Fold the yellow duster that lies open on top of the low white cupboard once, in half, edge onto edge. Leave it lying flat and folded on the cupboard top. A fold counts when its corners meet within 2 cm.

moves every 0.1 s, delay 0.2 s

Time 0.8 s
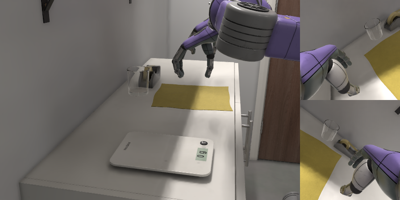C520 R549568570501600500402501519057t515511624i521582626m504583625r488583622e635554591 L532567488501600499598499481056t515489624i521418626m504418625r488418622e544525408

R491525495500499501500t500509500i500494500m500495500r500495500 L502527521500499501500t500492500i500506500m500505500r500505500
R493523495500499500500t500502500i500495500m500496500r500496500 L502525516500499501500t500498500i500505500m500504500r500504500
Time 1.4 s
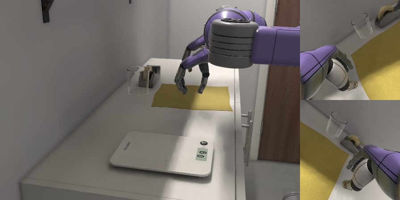C520 R543583567500600500401500516030t515523624i521568626m504569625r488569622e633561588 L533583501500600500599500484030t515477624i521432626m504431625r488431622e542533422

Ri500503501
hold
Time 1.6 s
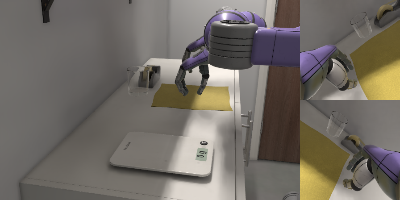C520 R543584567500600500401500516024t516528623i521565624m504568625r488569622e633562588 L533584502500600500599500484027t515475624i521433625m504432625r488431622e542534423

R499504494 L500505504
R496511485500499500500 L500512510500499500500
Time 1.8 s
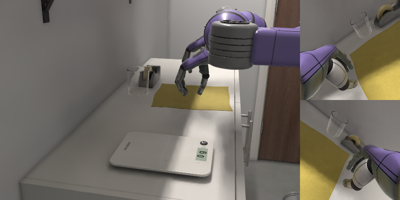C520 R543584567500600500401500516027t515526624i521568625m504568625r488569622e633562588 L533584502500600500599500484029t515475624i521432625m504432625r488431622e542534423

R495518480 L500519513
R495521482 L500522512
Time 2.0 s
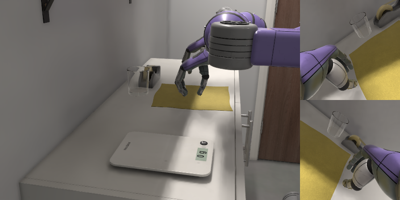C520 R543585565500600500401500516028t515525624i521569626m504568625r488569622e633562588 L533585503500600500599500484029t515475624i521431625m504432625r488431622e542534424

R497519486 L500519508
R498516492 L501515504
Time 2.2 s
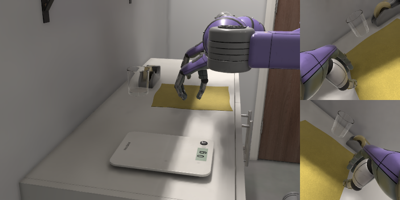C520 R542589560500600500401500515028t515525624i521569626m504568625r488569622e631565586 L533590506500600500599500485029t515475624i521431625m504432625r488431622e542536427

R499511497 L500510501
R500506500 L500506500
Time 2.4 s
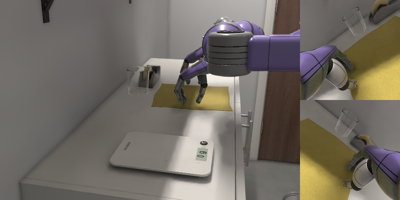C520 R541593558500600500401500515028t515525624i521569626m504568625r488569622e630568585 L533593507500600500599500485029t515475624i521431625m504432625r488431622e542539429

R500504500 L500504500
R500504500 L500503500
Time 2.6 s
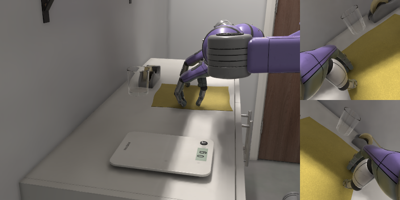C520 R541595557500600500401500515028t515525624i521569626m504568625r488569622e630569585 L533595507500600500599500485029t515475624i521431625m504432625r488431622e543541429

L500503500500500499500
Rm500501500
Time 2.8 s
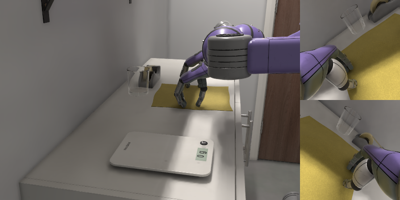C520 R541596557500600500401500516028t515525624i521569626m504568625r488569622e631569585 L533596507500600500599500485029t515475624i521431625m504432625r488431622e543541429

Lm500499500
hold
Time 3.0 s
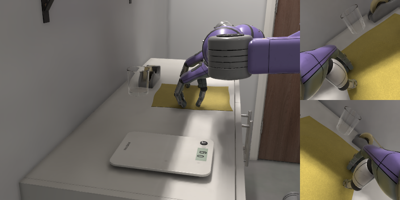C520 R541596557500600500401500516028t515525624i521569626m504568625r488569622e631570585 L533596507500600500599500485028t515475624i521431625m504432625r488431622e543541429

Ri500499500m500499500r500499500 Lt500499500m499500500r500501500
R500503500t500505500i500494500m500495500r500495500 Lt500495500i500505500m500504500r500505500
Rr500495500 L500504500
Ri500494500m500495500r500495500 Lt500495500i500505500m500505500r500505500
R500504500t500504500i500494500m500495500r500495500 L500503500t500495500i500505500m500505500r500505500
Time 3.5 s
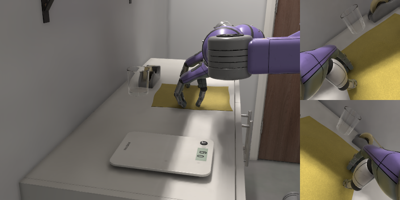C520 R541596557500600500401500516026t515525624i521567626m504567625r488567622e631570585 L533596507500600500599500485027t515474624i521432625m504432625r488433622e543541429

Rt500504500i500494500m500495500r500495500 Lt500495500i500505500m500505500r500505500
Rt500504500i500494500m500495500r500494500 Lt500495500i500505500m500505500r500505500
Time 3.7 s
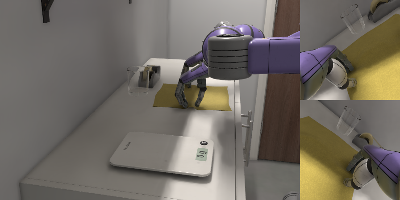C520 R541596557500600500401500516019t515529624i521563626m504564625r488564622e631570585 L533596508500600500599500485021t515472625i521436625m504436625r488436622e543541429

Rt500504500i500494500m500495500r500494500 Lt500495500i500505500m500505500r500505500
Rt500504500i500494500m500495500r500494500 Lt500495500i500505500m500505500r500505500
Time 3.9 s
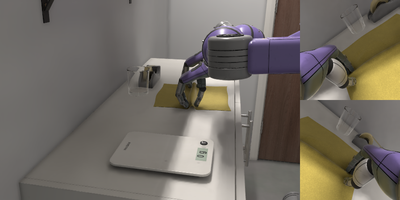C520 R541596557499600500401499516014t515531624i521560626m504560625r488561622e631570585 L533596508500600500599500485015t515469625i521439625m504439625r488439622e543541429

Rt500504500i500493499m500495500r500494500 Lt500494500i500505500m500505500r500505500
Rt500505500i500493499m500495500r500494500 Lt500494500i500506500m500505500r500505500
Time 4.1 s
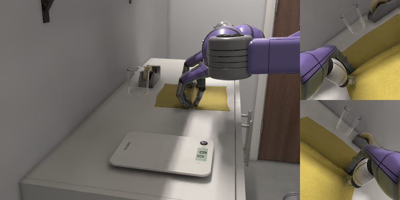C520 R541596557499600500401499516008t515533624i521556626m504557625r488557622e631570585 L533596508500600500599500485009t515466625i521442626m504442625r488442622e543541429

R500503500t500505500i500494499m500495500r500494500 Lt500494500i500506500m500505500r500506500
Rt500505500m500495500 Lt500493500i500506499m500505500r500506500
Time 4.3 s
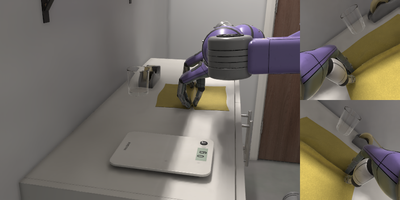C520 R541596557499600500401499516002t515535624i521552626m504554625r487553622e631570585 L533596508500600500599500485003t515463625i521445626m504445625r488445622e543541429

Rt500507500m500495500 Lt500496499i500506498m500506499
Rt501507498i500496499m500499499 Lt501493498m500502499
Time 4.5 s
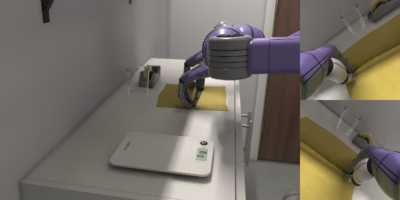C520 R541596557500600500401500516000t515537625i521551626m504551626r487549622e631570585 L533596508500600500599500485000t515461625i521448626m504448626r488449622e543541429

Rt501513496i499492497m500497498 Lt501488496i499509497m501503498
Rt501516494i499490496m500496497 Lt502483494i499510496m501504497
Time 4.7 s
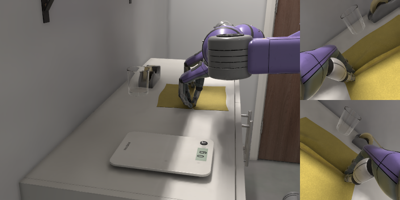C520 R541596557500600500401500516000t515537626i521550625m504548626r487547622e630570585 L533595508500600500599500485000t514461626i521448626m504449626r487452622e543541429

hold
hold
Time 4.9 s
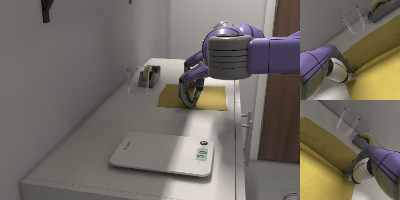C520 R541596557500600500401500516000t515538625i522550626m504548625r487547622e630570585 L533596508500600500599500485000t514461626i521449626m504449626r488453622e543541429

Li498510496m500505498
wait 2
R500496500500500500500 L499495499500500501500
R499486500500500501500 L499485499500500502500
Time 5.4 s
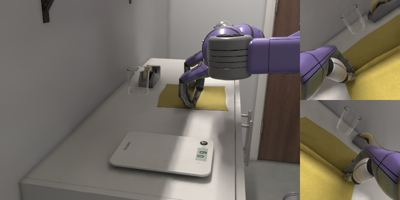C520 R541596557500600500401500516000t515538625i523550626m503548625r487547622e630570585 L533596508500600500599500485000t514460625i521449626m504449626r488453622e543541429

R496471501500500503500 L496471500500500503500
R492461502501500504500m501497499 L492462501500500503500
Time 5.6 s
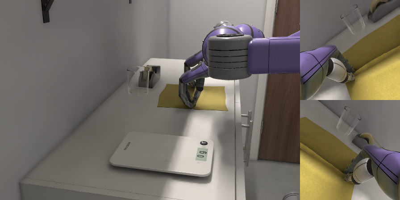C520 R541595557500600500401500515000t515538625i523550626m503547625r487547622e630569585 L533595507500600500599500485000t514460625i521449626m504449626r488453622e543541429

R486460503501500504500 L485460503501500504500e500477498
R480464504500500503500 L480463503501500504500e501477500
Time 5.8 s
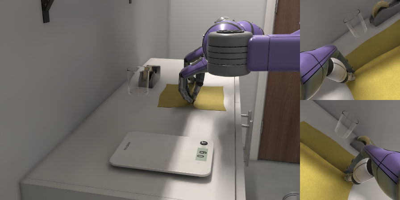C520 R540589557498600500401498516000t515538625i523550626m503547625r487547622e629568585 L532589507498600500599502485000t514460625i521449626m504449626r488453622e542538429

R474466504500500503500 L475466504500500504500e501481499
R471471505501500504500 L471471505500500504500e502484502
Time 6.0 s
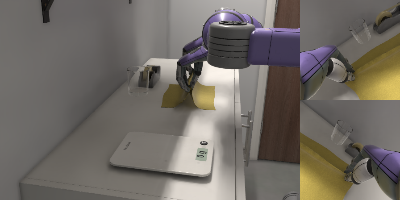C520 R537581558495600501401495515000t515538625i523550626m504547625r487547622e625566585 L529580508495600501599505485000t514460625i521449626m504449626r488453622e542533429

R470477506501500504500 L470477505501500504500
R471483505501500504500 L471482505501500504500
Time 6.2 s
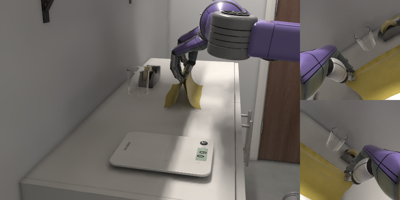C520 R532573559493600500401493515000t515538625i523550626m504547625r487547622e617565583 L523573509492600501598508485000t514460625i521449626m504449626r488453622e543529429

R474489504 L474490504
R478493504501501502500 L478493503501500502500
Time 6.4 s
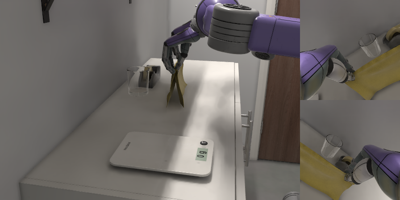C520 R525567560490599501402490515000t515538625i523550626m504547625r487547622e612563581 L517567510489599502598511485000t514460625i521449626m504449626r488453622e543526429

R488497502 L488497502
hold
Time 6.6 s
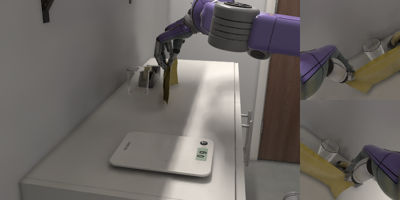C520 R519565561488599502402488515000t515538625i523550626m504547625r487547622e607562579 L511565511488599501598512485000t514460625i521449626m504449626r488453622e543525430

R500500501500500501500
R500500501
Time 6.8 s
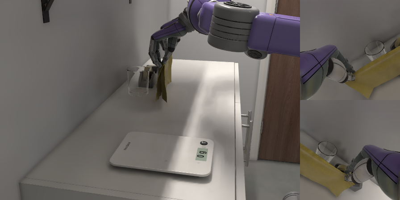C520 R516564561488599502402487516000t515538625i523550626m504547625r487547622e604561578 L508564511487599502598513485000t514460625i521449626m504449626r488453622e543525431

hold
hold
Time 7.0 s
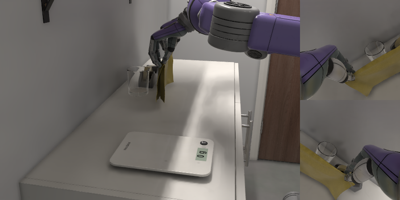C520 R516564561487599502402487516000t515538625i523550626m504547625r487547622e604561578 L508564511486599502598514485000t514460625i521449626m504449626r488453622e543525431

hold
hold
